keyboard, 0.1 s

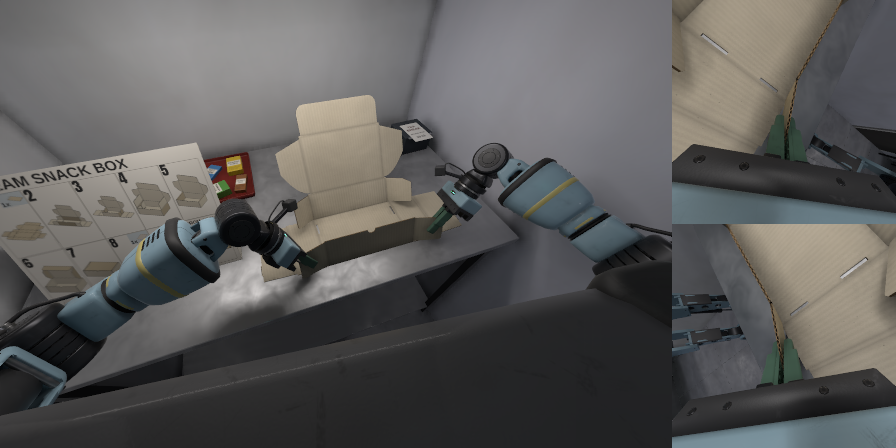R 263 497 364, -48 83 -30, 2 35 94, 3. L -63 497 260, 56 82 4, 56 -35 -75, 2. Base. Head -11 53. Camera 544, 0 80 60, 100 0 0

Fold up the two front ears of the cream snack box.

R> f1 w1 i3 q5 l1 x2 L> a2 f2 i2 e5 j2 x2
